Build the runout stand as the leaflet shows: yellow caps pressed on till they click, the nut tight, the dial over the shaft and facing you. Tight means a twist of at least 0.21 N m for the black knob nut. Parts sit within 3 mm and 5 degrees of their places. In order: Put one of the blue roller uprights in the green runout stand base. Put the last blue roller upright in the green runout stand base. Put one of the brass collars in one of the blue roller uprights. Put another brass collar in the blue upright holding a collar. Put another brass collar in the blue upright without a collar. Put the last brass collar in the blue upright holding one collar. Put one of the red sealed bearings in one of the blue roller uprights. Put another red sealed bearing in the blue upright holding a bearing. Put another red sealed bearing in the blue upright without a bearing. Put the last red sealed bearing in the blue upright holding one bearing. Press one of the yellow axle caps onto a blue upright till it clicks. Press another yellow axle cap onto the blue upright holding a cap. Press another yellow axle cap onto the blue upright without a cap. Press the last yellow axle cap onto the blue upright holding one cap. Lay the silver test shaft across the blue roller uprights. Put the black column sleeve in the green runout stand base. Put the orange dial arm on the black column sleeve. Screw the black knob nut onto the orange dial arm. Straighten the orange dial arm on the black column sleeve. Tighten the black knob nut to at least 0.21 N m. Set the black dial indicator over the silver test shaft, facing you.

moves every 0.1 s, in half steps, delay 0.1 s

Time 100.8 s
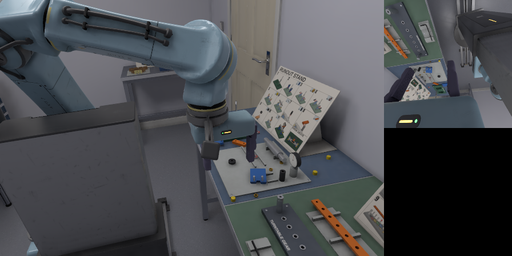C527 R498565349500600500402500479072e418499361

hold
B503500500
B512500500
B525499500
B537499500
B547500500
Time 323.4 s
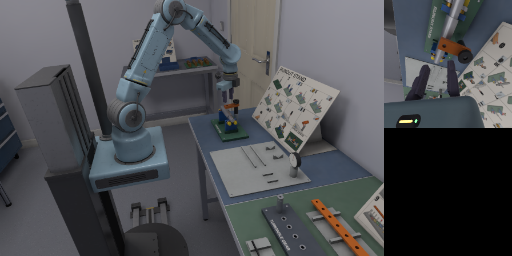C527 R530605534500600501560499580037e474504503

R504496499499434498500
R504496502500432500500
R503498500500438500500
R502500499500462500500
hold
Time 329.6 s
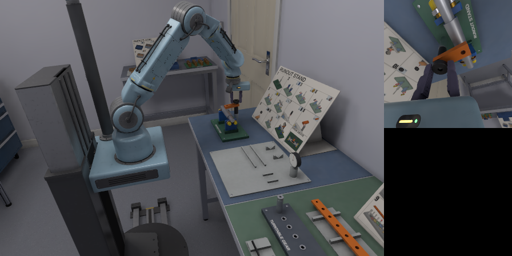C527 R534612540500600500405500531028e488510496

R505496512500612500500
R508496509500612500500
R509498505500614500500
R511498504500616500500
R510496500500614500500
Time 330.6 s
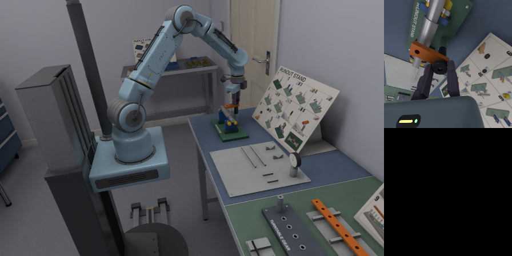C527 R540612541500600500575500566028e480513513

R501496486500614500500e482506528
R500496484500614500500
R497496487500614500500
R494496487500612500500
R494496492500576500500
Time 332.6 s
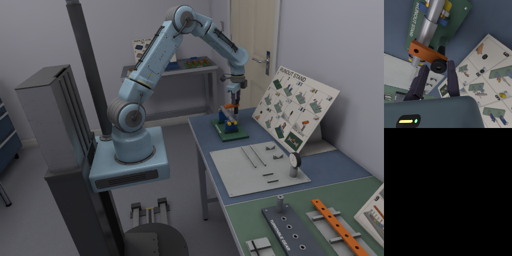C527 R539611543500600500538500592039e483512508

R483502501500386500500
R483500496500386500500
R485500491500386500500
R487500490500386500500
R487500487500386500500
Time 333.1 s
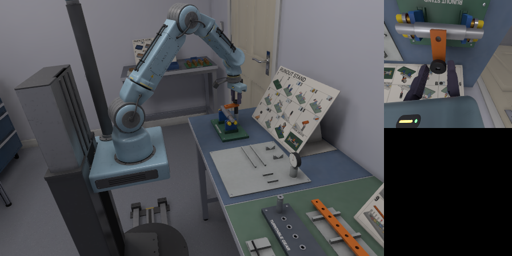C527 R535612542500600500437500578039e486511499

R489500486500386500500
R495500484500388500500
R499500483500388500500
R502498483500388500500
R506500485500390500500
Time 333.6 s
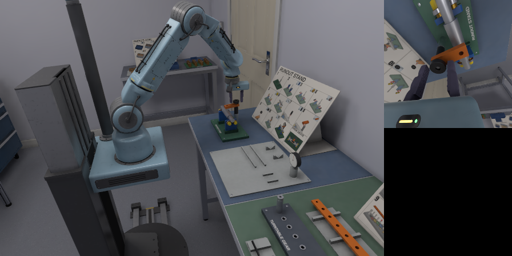C527 R533612538500600500402500482039e491511489

R509500485500392500500
R511502488498392501500
R512500490498394501500
R515500490501394502500
R515500493501396502500
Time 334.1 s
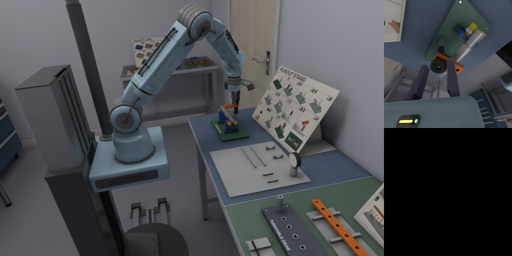C527 R536611535500600499464500407039e497514480

R516498497500396500500
R511498501500416500500e527524473
R506500501500456500500
hold
hold
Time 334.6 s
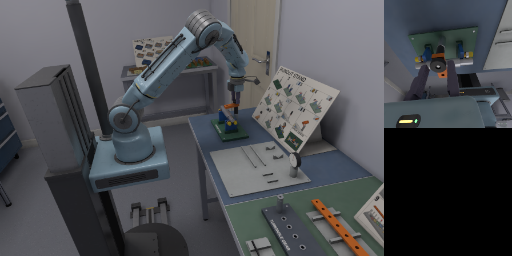C527 R539611534500600500531500405039e502519475

hold
hold
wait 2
R502502499
hold
R500500500
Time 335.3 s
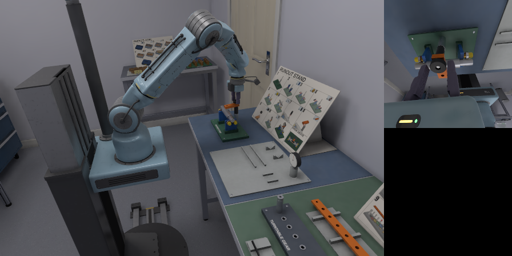C527 R539612534500600500530500405039e502519475

hold
R500500500500500500477
R498502504
R498502507500504500500
R495502504498540501500
R490502500500580500500
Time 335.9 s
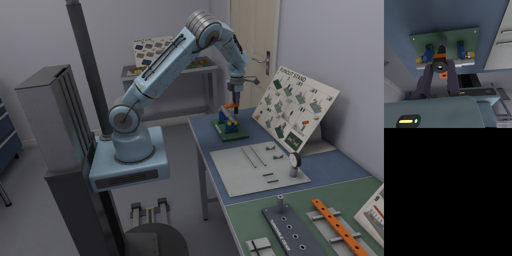C527 R538612535500600500519500402029e501518476

R488502502500600500500
R490502503500604500500
R489502506500604500500
R491502508500604500500
R492504509500606500500
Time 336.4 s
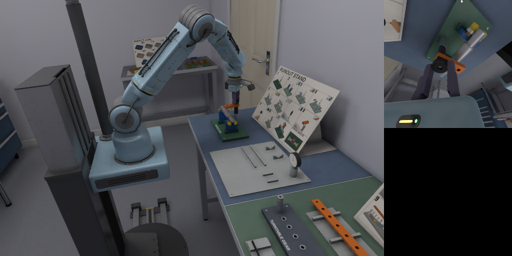C527 R535612536500600500431500428028e495513483

R493504511500608500500
R495504512500608500500
R497504513498612501500
R500504513498616501500
R502504512500616500500
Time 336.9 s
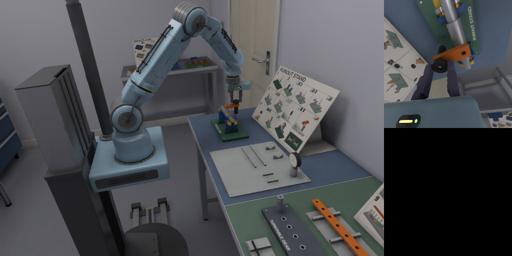C527 R534612540500600500403500523028e490511493

R503504510498614501500
R506502508498614501500e488504530
R508502506498616501500e488504530
R508502504500616500500
R510502502500616500500
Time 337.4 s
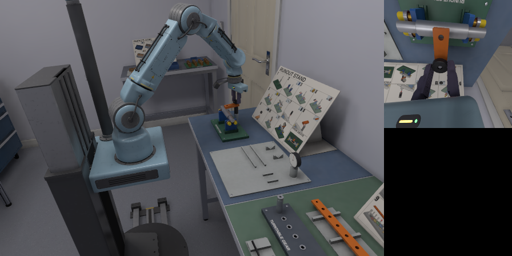C527 R537612542501600500473500596028e486511502

R510502500500614503500
R510502497500614503500
R508502494501616502500
R506504492500616500500
R505504491500616500500
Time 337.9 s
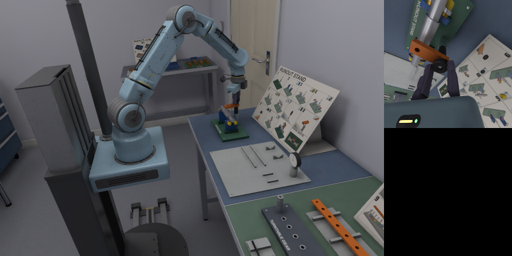C527 R540612541500600500572500569028e482513510

R502504490500614500500
R500504490500614500500
R497504490500614500500
R494506489500614500500
R492506491500600500500
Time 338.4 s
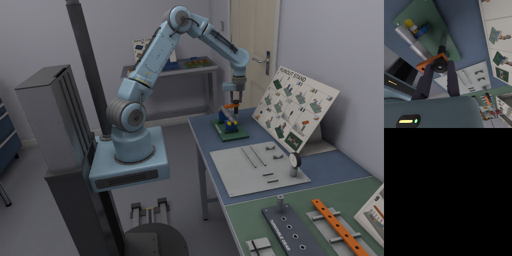C527 R541612537500600500595500469028e476514519

R495506497500558500500
hold
hold
R501506502500498500515
R503506500500490500510
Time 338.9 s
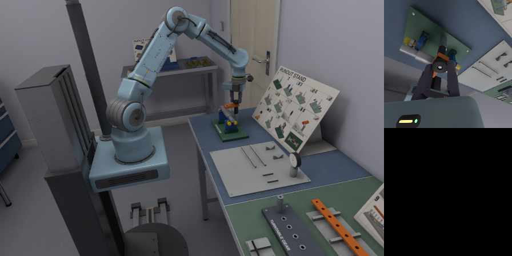C527 R540612536500600500584500446029e475515521

R507504505500452500500
R507500512500410500500
R505498516500388500500
R501500517500384500500
R497500518501386502500
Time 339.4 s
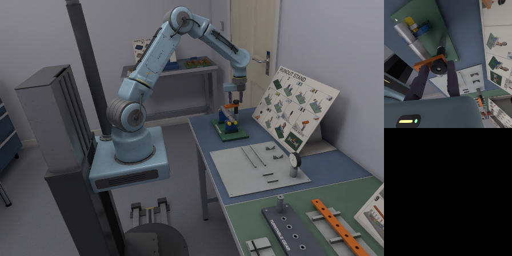C527 R542612540500600500598500522039e480514515

R493502516501388502500
R489502514500386500500
R485500513500384500500
R484498508500388500500
R483498504500386500500
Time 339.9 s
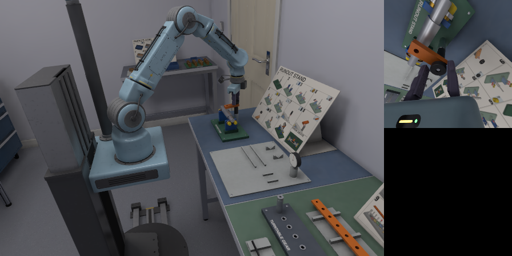C527 R539613543500600500528500596039e484513507

R483500501500386500500
R485502497500388500500
R485502491500386500500
R487498487500386500500
R489498486500388500500
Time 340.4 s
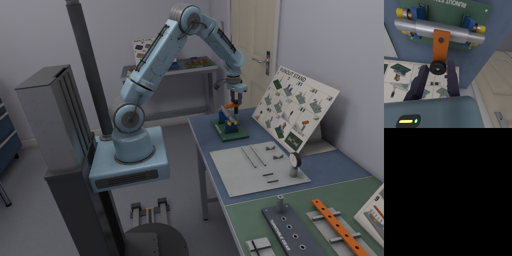C527 R534612542500600500429500570039e487511498

R490500485500388500500e520500455
R495500484500386500500
R499502483500386500500
R502500483500386500500
R504500483501390502500
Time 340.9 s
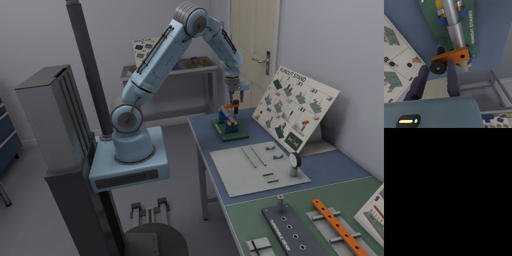C527 R533612538500600500404500472039e493512487

R509500485501394502500
R513500487500396500500
R514500491500396500500
R515500493500396500500
R516500495500396500500
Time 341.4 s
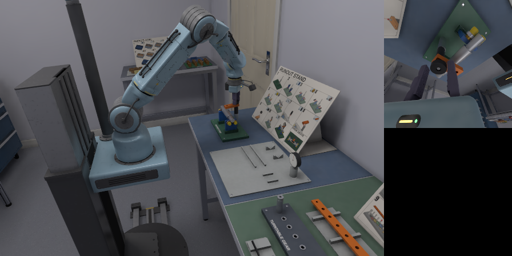C527 R536612535500600500471500404039e499516478

R514500499500396500500e535534464
R514500501500412500500e543544455
R510500500500454500500e527530470
hold
hold
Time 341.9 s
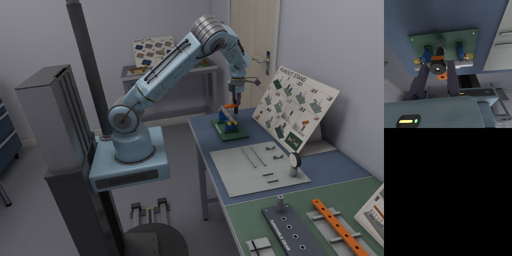C527 R539612534500600500531500405039e505523471

hold
R498500504501500502477
R495502507501506502500
R491504505498544501500e474472534
R487502500500582500500e460456549
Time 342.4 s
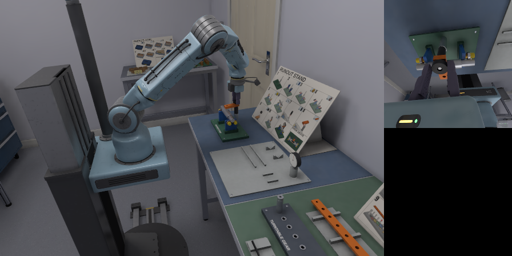C527 R538612535499600500518500402029e504521474

R486502501499602498500e466466538
R484502503500606500500e474478529
R487500506500606500500
R488500507498606501500
R490500510498610501500
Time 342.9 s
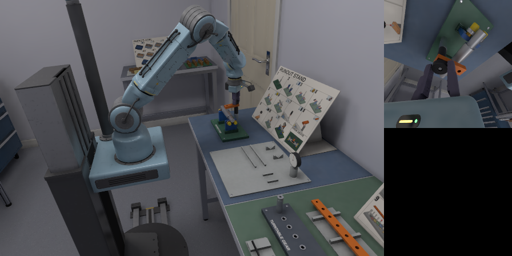C527 R535612536500600500422500438028e496514482

R492500512498610501500
R495500512498610501500
R499500514498612501500
R501500514498614501500
R504502515500616500500
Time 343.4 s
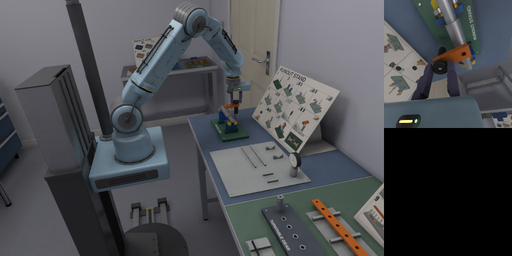C527 R534613540500600500404500527028e490511492

R506502513500616500500
R506500511500614500500
R509500508500614500500
R512502505498614501500
R513502503498614501500
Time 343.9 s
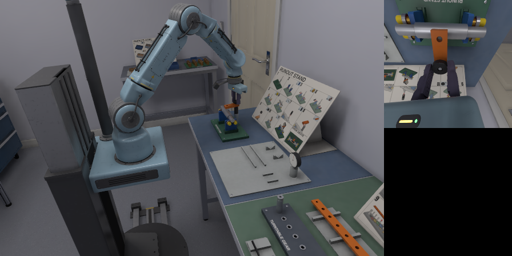C527 R537613542500600500478500597028e486512502

R513500500500614500500
R510500497500614500500
R511500494500616500500
R508500491498614501500
R505500488498614501500
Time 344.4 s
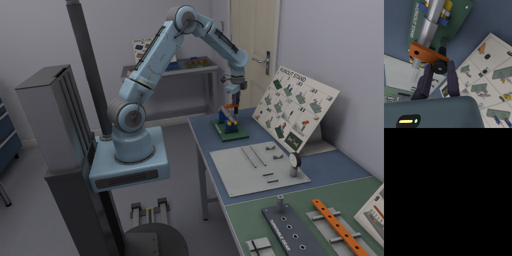C527 R540613541500600500575500566028e482513511

R503500487500614500500
R501500486500616500500e483504524
R497500484498614501500
R494500487498614501500
R494500489500592500500
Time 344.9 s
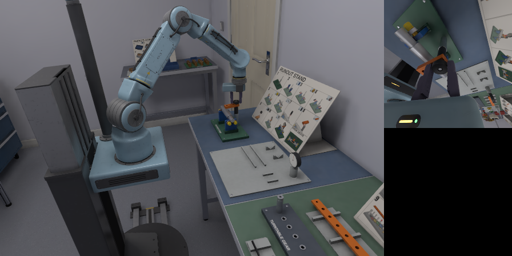C527 R541613537500600500594500465028e477515519

R495500494500546500500
R496500498500514500500
hold
hold
R499498498500498500515
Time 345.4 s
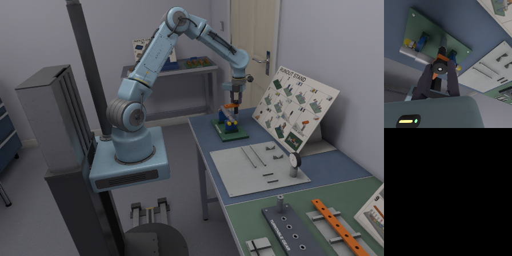C527 R541613537500600500584500446028e475515521

R500498500498490501510
R504498505498450501500
R507498512500406500500
R505498516503386500500
R501498517500384500500
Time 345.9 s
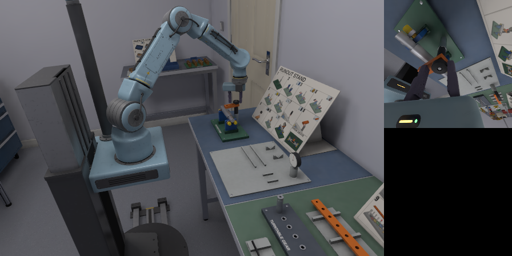C527 R542612539500600500600500500039e479514516

R496500517500386500500
R493500516500388500500
R489500512500386500500
R485500513500386500500
R482500510500384500500
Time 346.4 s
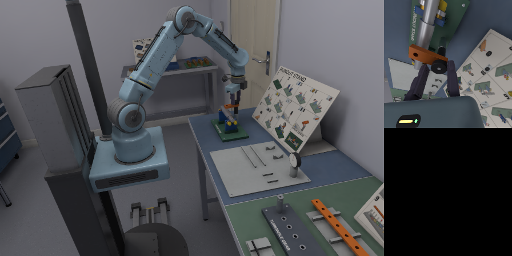C527 R539612543500600500547500588039e483513508

R483500504500386500500
R483502498500388500500
R483502496500388500500
R485500491500386500500
R488496489500386500500
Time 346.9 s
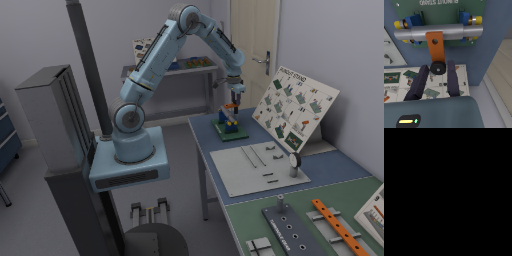C527 R535612542500600500445500583039e486511500

R489498486500386500500
R491500486500386500500
R495502484500386500500
R500500482500386500500
R503500482501388502500
